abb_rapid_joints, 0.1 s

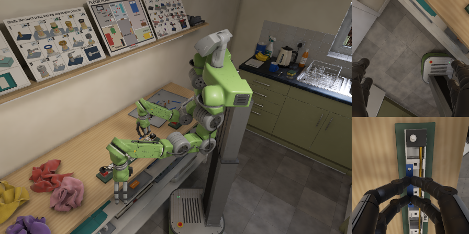R joints -7 -15 43 90 108 161 -25, 433 -156 965, 0 1 -100, -77 64 0, 0, tips 18 -5 145, 18 7 146, -18 7 146, -18 -8 146. L joints 29 2 95 21 73 -162 133, 479 421 1148, 0 0 -100, 0 -100 0, 126, tips 18 74 147, 18 -74 147, -18 -74 147, -18 74 147. Torso joints 816. Base. Camera 311 1092 2068, -6 -80 -60, -100 4 5
T_ROB_R: MoveAbsJ [-6.6,-15.3,42.8,90.2,108.5,161.3,-25.2], vmax, fine, tool0;
T_ROB_R: g_MoveTo 0.0;
T_ROB_R: Set_thumb [18.4,-5.3,145.4];
T_ROB_R: Set_index [18.4,7.1,145.7];
T_ROB_R: Set_middle [-18.4,7.1,146.0];
T_ROB_R: Set_ring [-18.4,-7.7,146.3];
T_ROB_L: MoveAbsJ [29.3,1.9,95.0,21.0,72.7,-162.3,133.4], vmax, fine, tool0;
T_ROB_L: g_MoveTo 126.1;
T_ROB_L: Set_thumb [18.4,74.0,146.6];
T_ROB_L: Set_index [18.4,-74.1,146.5];
T_ROB_L: Set_middle [-18.4,-74.1,146.5];
T_ROB_L: Set_ring [-18.4,74.1,146.5];
Set_torso [815.6];
Set_base [0.0,0.0,0.0];

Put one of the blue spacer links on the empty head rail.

T_ROB_R: MoveAbsJ [-6.8,-14.6,42.4,89.7,108.5,161.3,-24.9], vmax, fine, tool0;
T_ROB_R: Set_thumb [18.3,5.6,139.5];
T_ROB_R: Set_index [18.4,-9.9,136.6];
T_ROB_R: Set_middle [-18.4,-10.8,136.8];
T_ROB_R: Set_ring [-18.4,10.4,137.0];
T_ROB_L: MoveAbsJ [29.4,2.9,93.6,21.0,72.5,-162.1,133.1], vmax, fine, tool0;
Set_base [-0.4,-0.4,0.0];
